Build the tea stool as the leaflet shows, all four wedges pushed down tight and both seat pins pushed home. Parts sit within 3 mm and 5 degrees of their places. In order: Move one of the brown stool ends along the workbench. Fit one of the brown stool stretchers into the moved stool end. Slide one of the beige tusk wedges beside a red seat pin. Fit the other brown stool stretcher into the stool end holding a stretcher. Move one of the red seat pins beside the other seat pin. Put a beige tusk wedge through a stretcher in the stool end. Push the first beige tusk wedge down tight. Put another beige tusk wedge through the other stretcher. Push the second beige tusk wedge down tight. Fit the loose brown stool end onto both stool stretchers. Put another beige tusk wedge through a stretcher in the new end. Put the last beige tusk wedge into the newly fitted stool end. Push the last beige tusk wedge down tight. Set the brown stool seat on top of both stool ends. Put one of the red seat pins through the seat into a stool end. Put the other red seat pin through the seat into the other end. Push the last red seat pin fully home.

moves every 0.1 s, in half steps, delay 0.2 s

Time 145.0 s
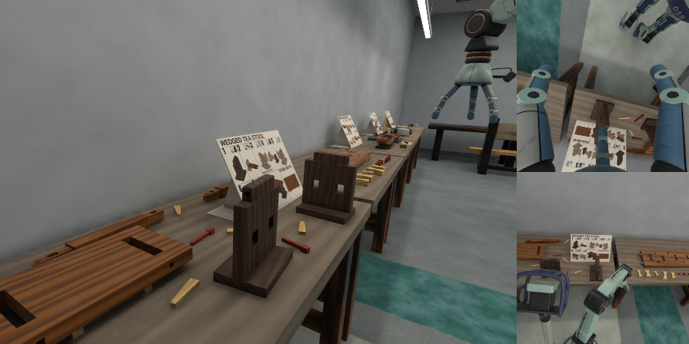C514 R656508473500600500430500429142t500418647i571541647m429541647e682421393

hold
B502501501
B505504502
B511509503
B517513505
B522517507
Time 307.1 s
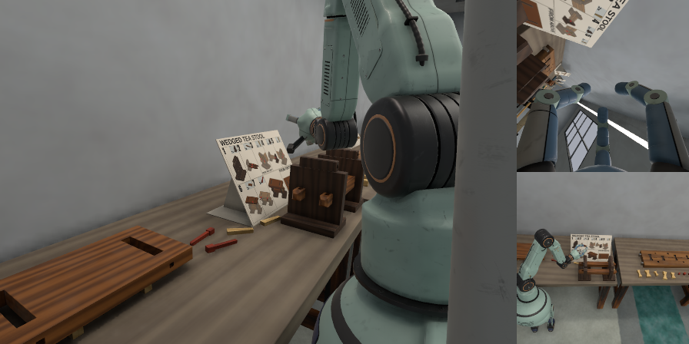C514 R537514479491493599481402492042t500471646i526514646m475514646e537436390

R520466494522540526500
R520472490522542526500
R520478487522542526500
R519488485522542526500
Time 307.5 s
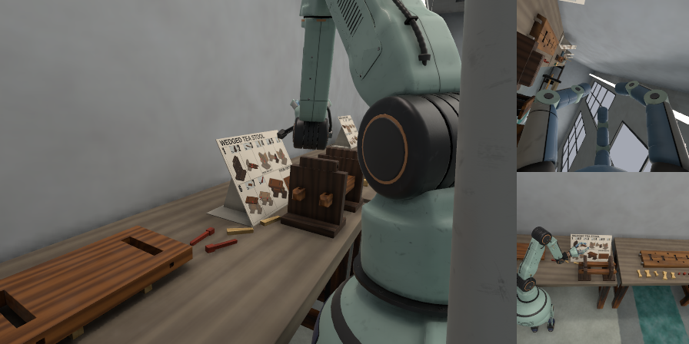C514 R543506477524479595497402479042t500471646i526514646m475514646e529437389

R517494482522542526500t500495500i504503500m495503500
R512502482520542527500
R508510483517542527500
R502520484517542527500
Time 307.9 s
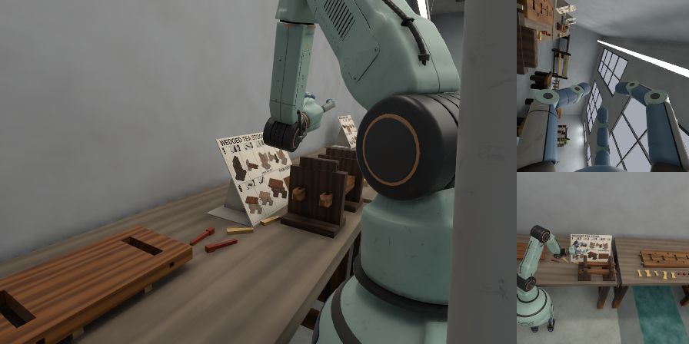C514 R548504472556473578508407463048t500467646i528516646m472516646e521441390

R497532485515542531500t500494500i505503500m494503500
R489540486513540532500
R477544484512540533500
R468552480510538534500
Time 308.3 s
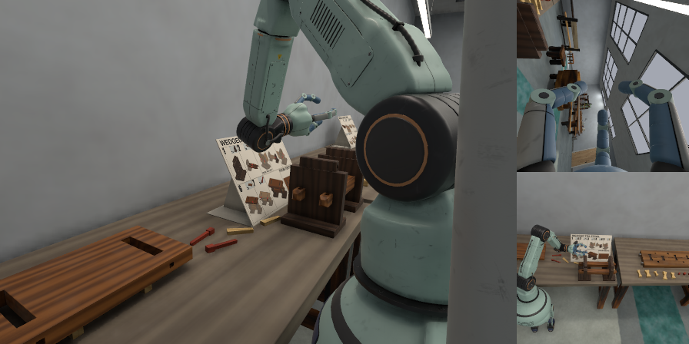C514 R548511468582481554514415449059t500462646i532519646m467519646e514448394

R460560476507538536500t500494500i506503500m495503500
R457564473505536537500t500494500i506503500m495503500
R454566473505536537500
R452568474501536538500
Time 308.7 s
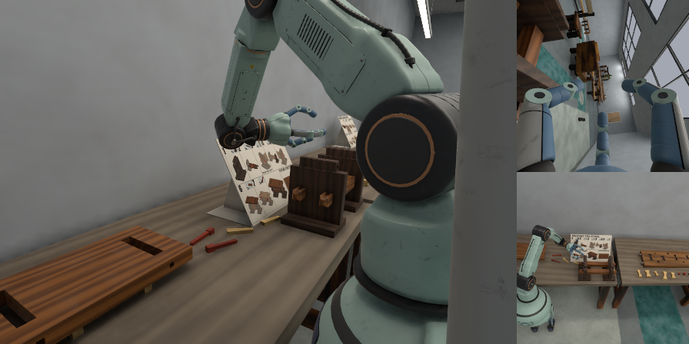C514 R540524462596503527519423439070t500457646i537521646m463521646e507455397

R451566477499536539500t500496500i503502500m497502500
R459560484497536540500i503502500
R470554491493534538500
R482544498495530532500
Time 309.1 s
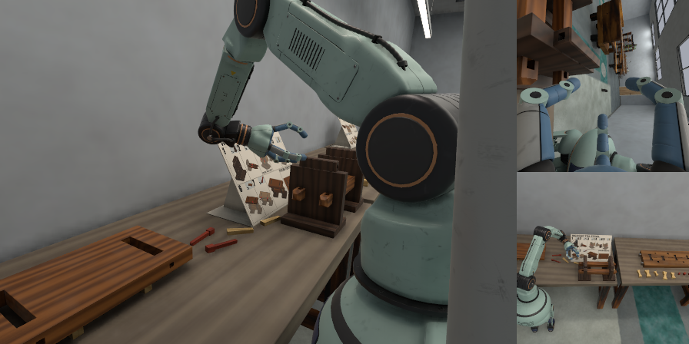C514 R529539456595530500523429433078t500452646i541523646m459523646e504462401

R491530501496522524500
R496516500498512516500
hold
hold
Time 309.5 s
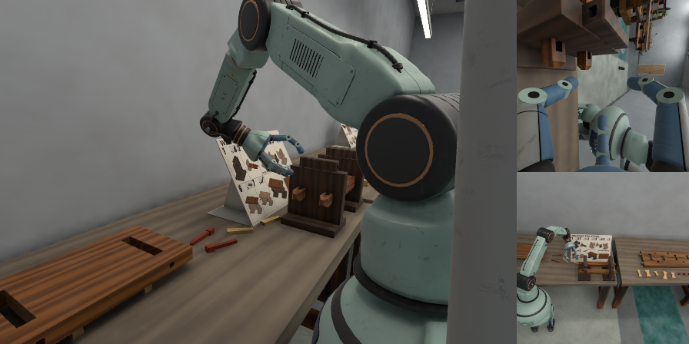C514 R525547455587547484525431432080t500452646i542524646m459524646e506466405

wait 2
R503500501
hold
R502500499
hold
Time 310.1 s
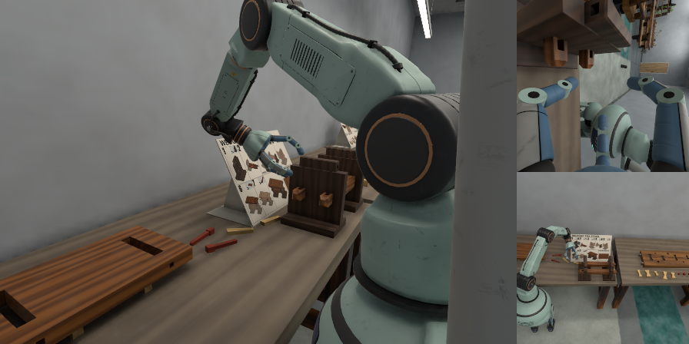C514 R526547455586548484525432431080t500452646i542524646m459524646e506466405

hold
R502498499501490509500
R503496501500478519500
R502496499501472523500
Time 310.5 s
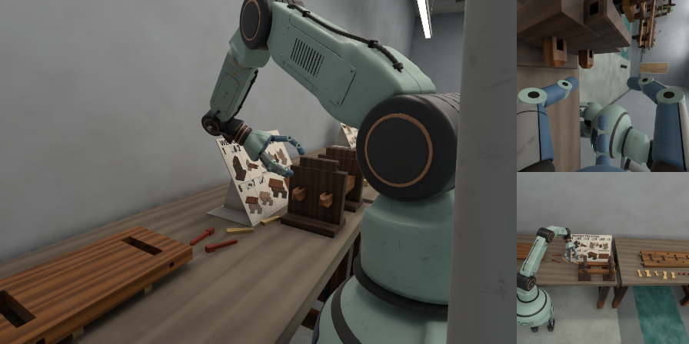C514 R526547455586550487529432432080t500451646i542524646m459524646e506463403

R502500499502472525500
R499504498504472524500
R496506498502472522500
R493510500501470523500
